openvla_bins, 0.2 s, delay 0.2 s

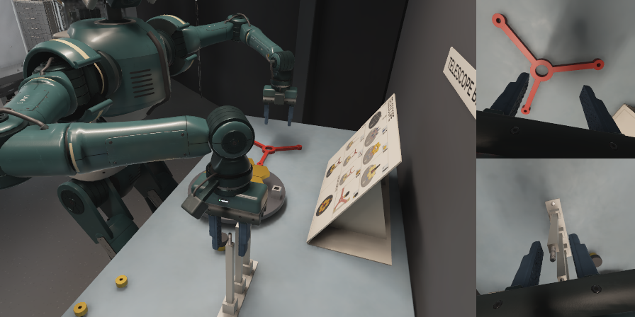R -14 145 570, -1 88 48, -94 -17 29, 36. L 140 -131 1177, -2 87 50, 99 9 -13, 69. Base. Camera 1382, 1 -87 -50

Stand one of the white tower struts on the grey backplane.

128 129 128 128 128 129 84 128 128 128 128 128 128 160 128 128 128
